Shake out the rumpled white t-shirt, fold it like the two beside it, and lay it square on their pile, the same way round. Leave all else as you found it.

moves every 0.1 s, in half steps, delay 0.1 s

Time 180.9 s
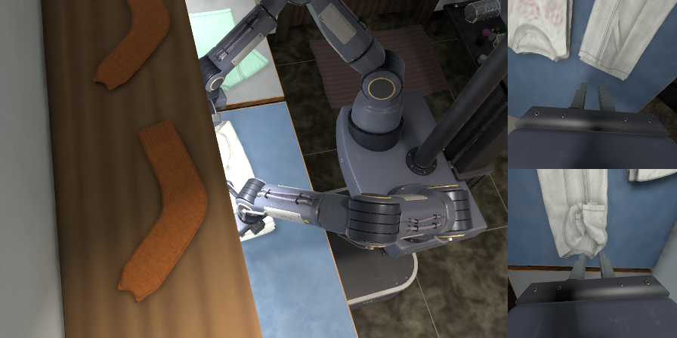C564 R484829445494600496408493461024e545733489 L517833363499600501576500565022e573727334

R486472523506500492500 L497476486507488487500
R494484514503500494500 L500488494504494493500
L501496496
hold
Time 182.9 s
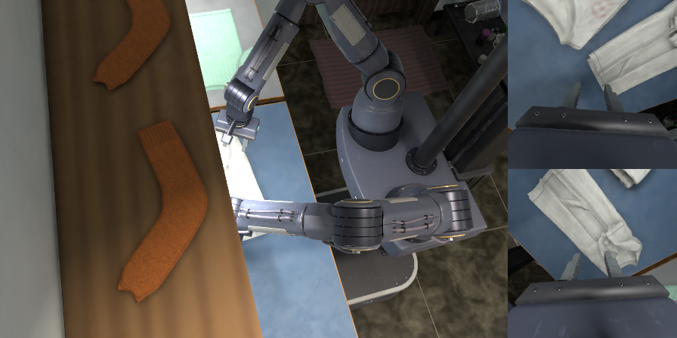C564 R510828424496599491405499530044e550722480 L512841362507599512519487597044e567735334

R544504459496530501500 L496516501501474499500
R540510455497530503500 L493516501501474499500
R536516451496528504500 L493516501500476497500
R533524445497528506500 L494516503500476497500
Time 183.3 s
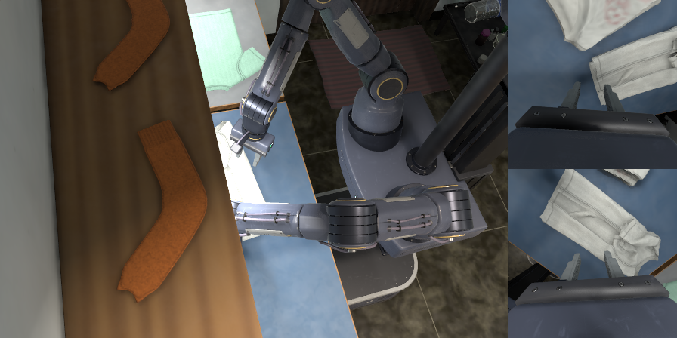C564 R519830415492599489414499551044e551718472 L510844363507599514499486599044e565737335

R533530442500528508500 L494514503501476499500
R534532441501528510500 L496514501501474499500
R533530439500530508500e499504402 L496516501500474497500
R531530441500530508500e505508402 L494516503500476497500
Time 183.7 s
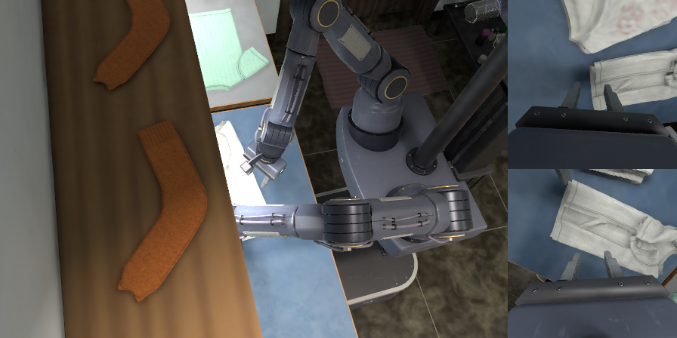C564 R526837402484598491427494568044e551717455 L509848363506599516480486597044e564740337

R528532444500530508500 L494514503501476499500
R528532444500528508500 L497512503501480499500
R530532442501528510500 L499508501500486500500
R528532444501528510500 L499502501500494500500
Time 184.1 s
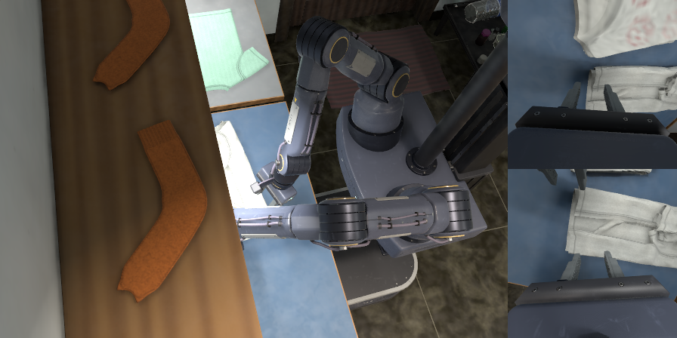C564 R532845389476597496444489582044e554719432 L507851364505598517464486592044e562742338

R527530445500528508500 L501498501500498500500
R521524456499522507500
R518518468500516506500
R511510483500508503500
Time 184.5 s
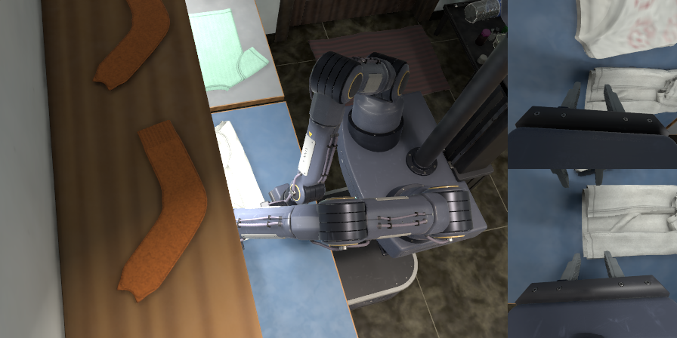C564 R537851378470595501460486591044e561724413 L507852364505598517462486592044e562742338

hold
hold
hold
hold
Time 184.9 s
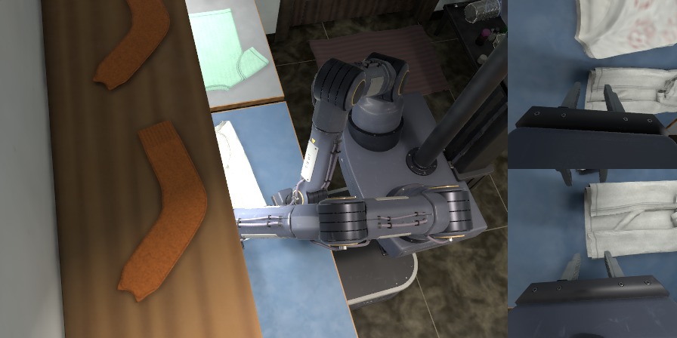C564 R538852377469595502463486592044e562726410 L507852364505598517463486592044e562742338

hold
R500498503
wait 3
R503506503 L500506503
R501514504 L501514504
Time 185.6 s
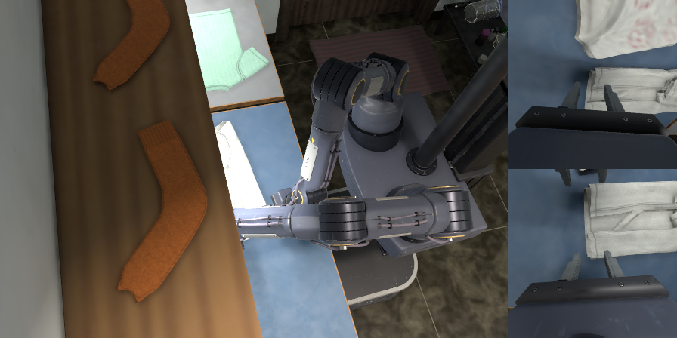C564 R538852377469595502462486592044e562725410 L507852364505598517463486592044e562742338

R500522506 L500522506
R500526506 L501528507
R500530506 L500532508
R501530504 L499532507
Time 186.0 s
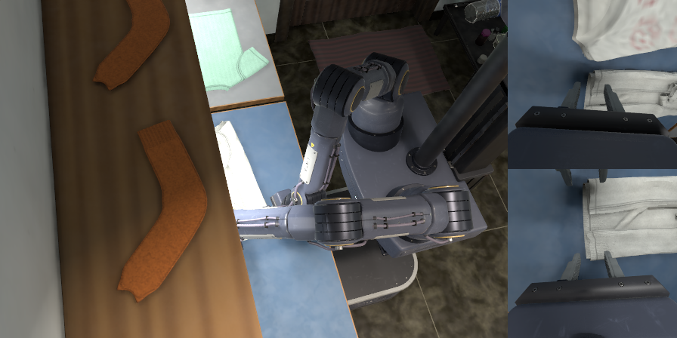C564 R538856378469595502462486592044e562728407 L507856365505598517463486592044e560745339

R500530506 L499530507
R500530506 L501530507
R501524504 L501526507
R503518506 L501518507
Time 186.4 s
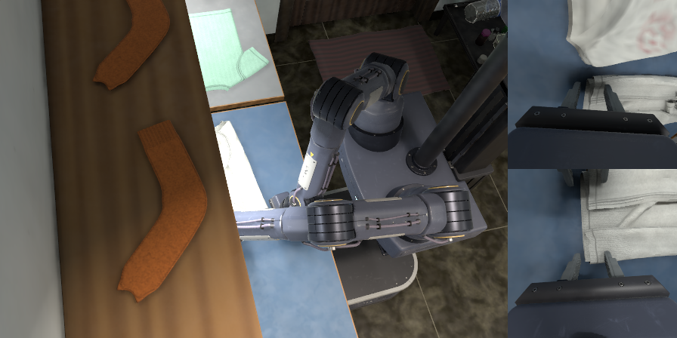C564 R537863379470595502462486592044e563733402 L506864366505598517463486592044e557751340

Re493510499 L501508504
hold
hold
R500504503500500500497 L500504503500500500497
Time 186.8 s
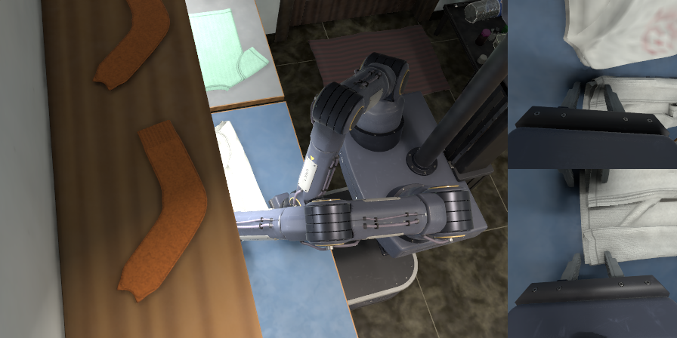C564 R538865379469595502463486592044e563735401 L506866367504599517462486592045e557752341

hold
hold
R501502504503500500497
hold
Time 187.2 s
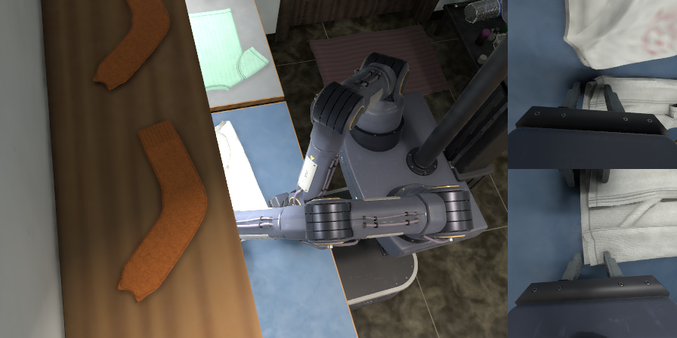C564 R538865379469595501462487592042e563735401 L506866367505599516462487592043e557752342

R501502504500500500497 L501502504503502503497
hold
R500502503501500501497 L500502506503500500497
hold
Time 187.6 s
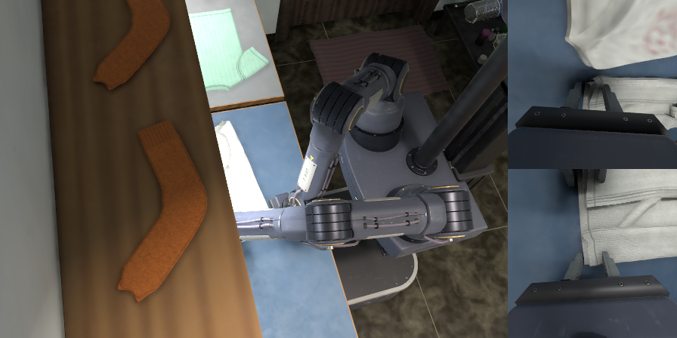C564 R538865379470595501462487592036e563735401 L507866366504599516463487592040e557752341

R500502503503500500497 L500502506501500501497
hold
R500502503500502500497 L500502506501502501497
hold
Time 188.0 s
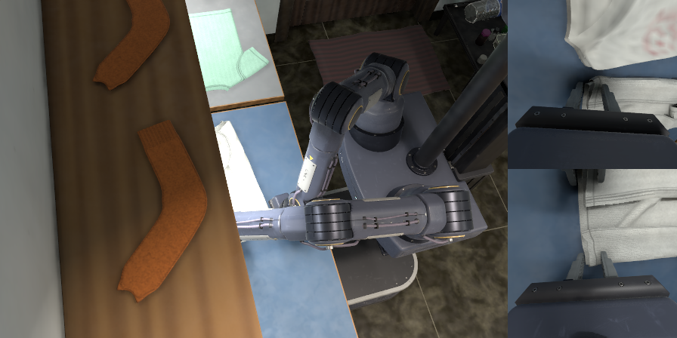C564 R538866379470595502462486592031e562735401 L506866366504599516462487592035e557752341

R500500503500500500497 L501502504503500500497
hold
R501500501501500501497 L501502504500500500497
R501500501
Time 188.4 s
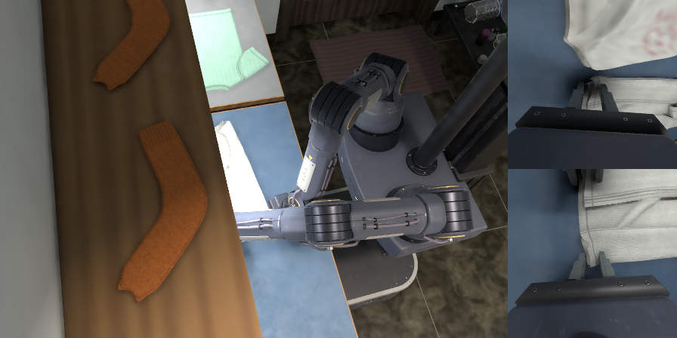C564 R537866379470595502463486592025e562735401 L506866367505598517462486592030e557752341

R501500501500500500497 L501502504501500501497
hold
R501500501499500501497 L503502503501500499497
hold
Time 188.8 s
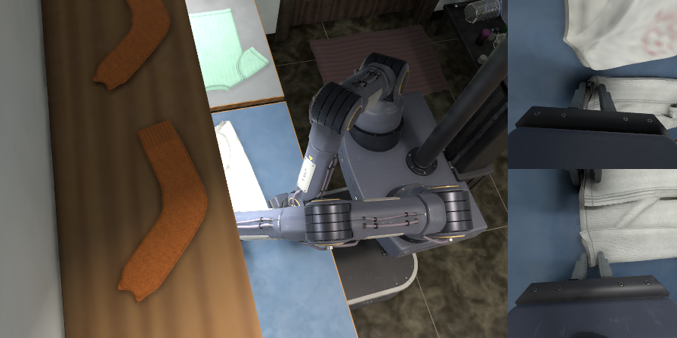C564 R537866379470595503463486592019e562735401 L506866367504599517462486592024e557752341

R503500500500500500497 L503500503500500500497
R501500501
R501500501499500499497 L503500500500502500497
L503500500
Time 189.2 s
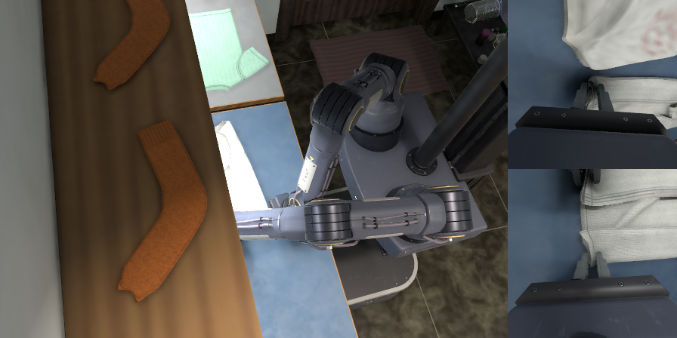C564 R537866379469595502463486592014e563735400 L506866367504598517462486592019e557752342

R501502501500500500497 L503502500500500500497
hold
R501502501500500500497 L503500500500500500497
hold
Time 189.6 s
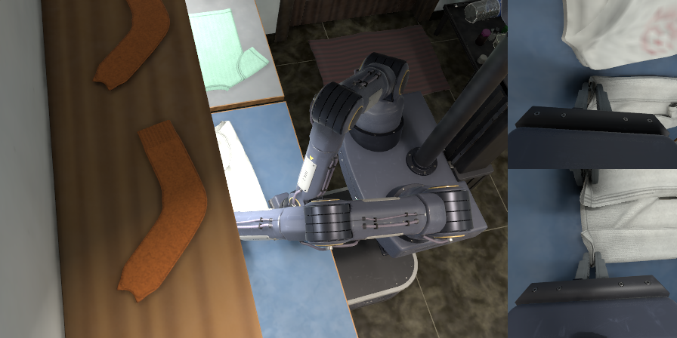C564 R537866379469595502463486592009e563735401 L506866367504598517463486592014e557752341

R503502500 L503502500500500500497
hold
hold
hold
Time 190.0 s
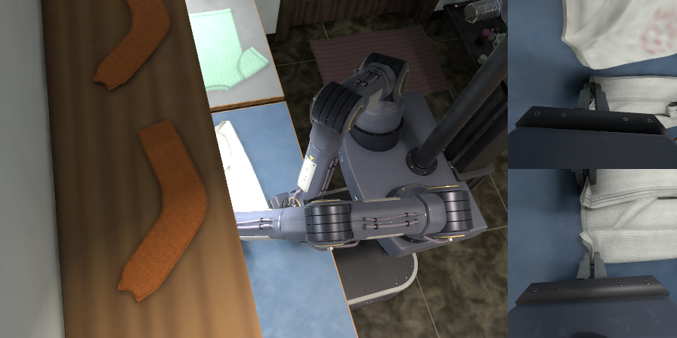C564 R537865379469595502463486592006e563735401 L506866367504598518463485592009e557752341

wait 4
R503498494504500501500 L506496494503500500500
R506494489508500503500 L507492487507500501500
R509490483511500506490 L509486480511500506495
R513486476514500506500 L510480476516500507500
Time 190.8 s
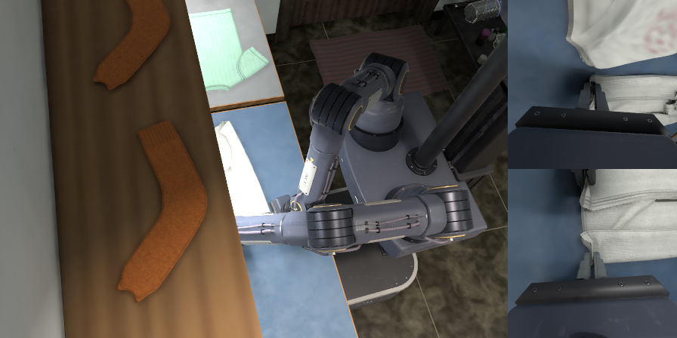C564 R538865378468594507463481591006e563735400 L507865365503598521463481591008e558752338

R516490468514500506500 L516484468514500506500
R517494460511500506500 L517492463510500504500
R520496455510500504500 L519494459510500504500
R519496459508500503500 L519494459511500503500
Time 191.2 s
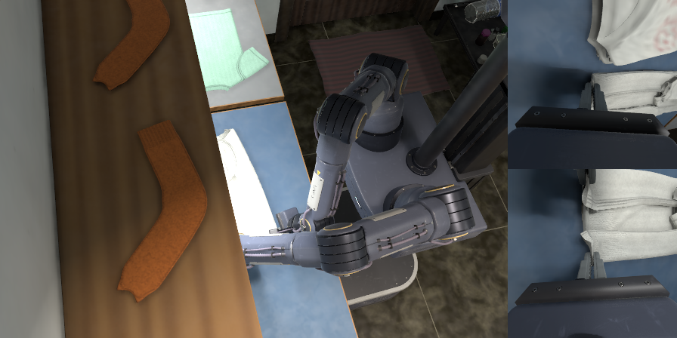C564 R541863370464592515464471589004e565738396 L510862358499595530464471589004e563750326

R516496468508500503500 L514496463508498503500
R510494479 L510496479504500501500
R503488497 L503488497500500500500
R496478513497500500500 L497478514497500500500
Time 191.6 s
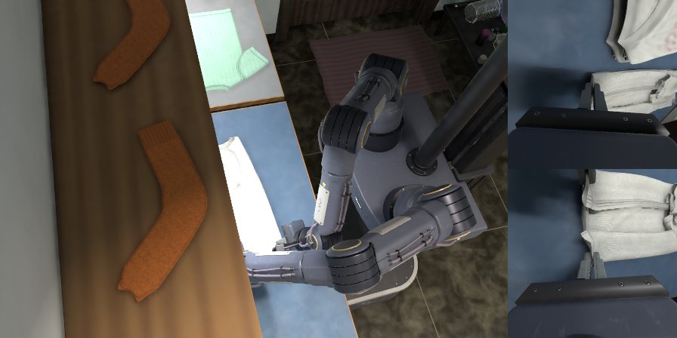C564 R544862363462591520465466587004e568742392 L513862351497594535464466587004e567750318

R490464524493500499500 L494464525494500497500
R487454532492500497500 L490454532492500497500
R486452537490500496500 L486452537489500497500
R487454538492500497500 L486454540489500497500e493474541
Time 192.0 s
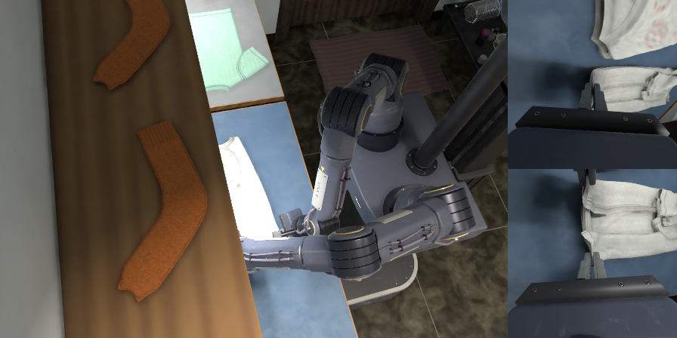C564 R541854368464592515464471589004e567734398 L511854357499595531464471589004e567745323

R486458540492500497500 L487456541490500499500
R486462542490500496500e483460559 L487456541490500499500
R486464545489500497500e484462564 L486458542489500497500
R484462544489500497500 L486462542487498499500
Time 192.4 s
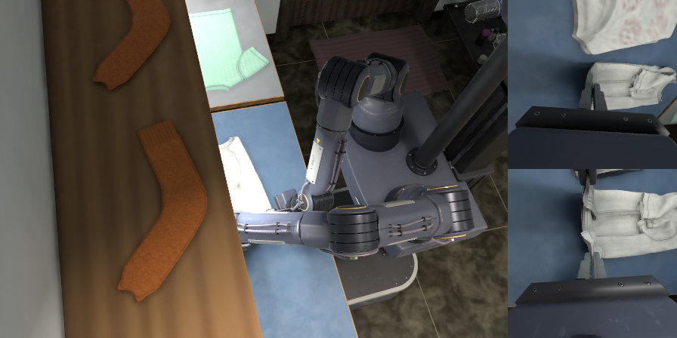C564 R538845377466594508463479591004e564724410 L507844365500597523463479591004e566738332

R484462544489500497500 L486464545489498500500
R484464544489500497500 L484468547489500497500
R484466544489500497500 L483470548487500496500
R483470545490500496500 L484472547487500499500
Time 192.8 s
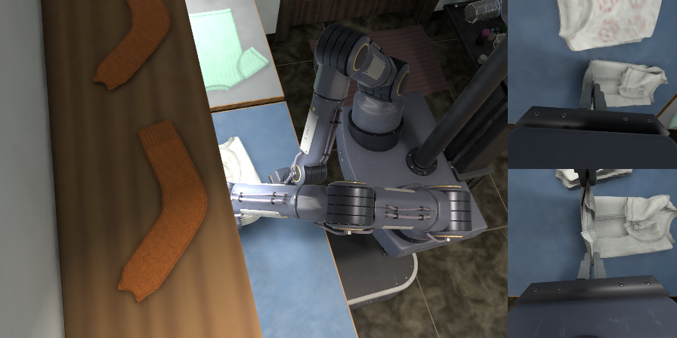C564 R534837386468595499463488592004e563715425 L504837375502599514462488592004e564735344

R483470548489500494500 L483470548487500499500
R486472548487500496500 L484472547486500497500
R484480549486500494500 L483480548484500496500
R484488549486500494500 L481488547484500499500
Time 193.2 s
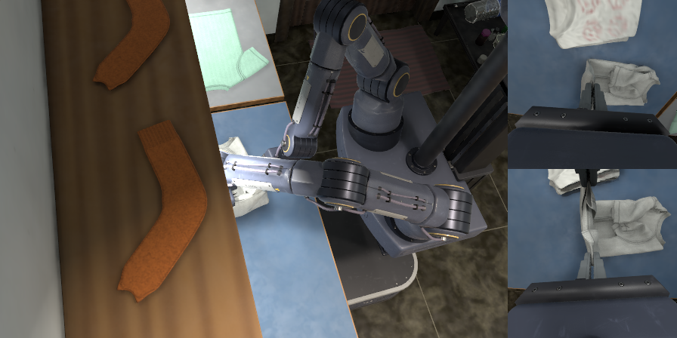C564 R530831397472596491462498593004e562710441 L499831385504600504462498592004e562736356

R486496540487500496500 L484498538487500499500
R491502525492500497500 L490502527490500499500
R497502511 L497502514
R501500501499500499500
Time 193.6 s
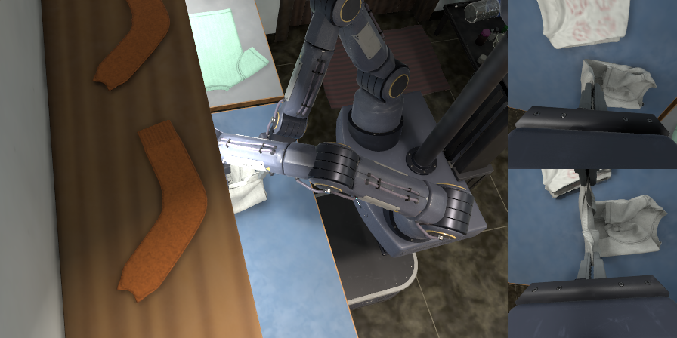C564 R527831405475595483462507592004e561709453 L496831393506600495462507592004e560741368

L503498497
hold
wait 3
R504500499
hold
